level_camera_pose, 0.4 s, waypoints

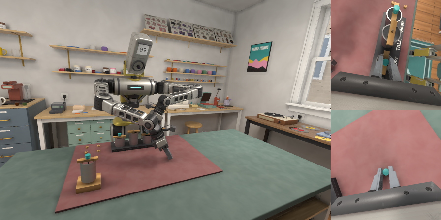R 45 401 714, 50 87 7, 13 0 -99, 16. L -91 326 865, -46 87 -19, -39 0 92, 16. Base. Camera 1269, 1 22 98, 100 -6 0
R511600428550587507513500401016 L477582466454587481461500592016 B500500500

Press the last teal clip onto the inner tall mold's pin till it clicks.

R511600428550587506512500401000 L477582466454587481462500592030
